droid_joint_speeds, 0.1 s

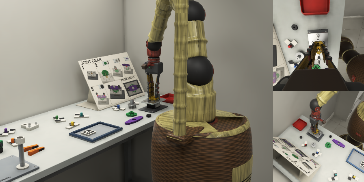R joints 35 20 32 86 0 42 52, 520 -336 86, 0 0 -100, -100 -6 0, 23. Torso joints 244. Camera -708 1163 599, 65 -72 -25, -74 -67 -1

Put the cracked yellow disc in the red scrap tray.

[0.00, -0.10, -0.07, 0.01, 0.00, 0.16, 0.00, 0.90, 0.000]
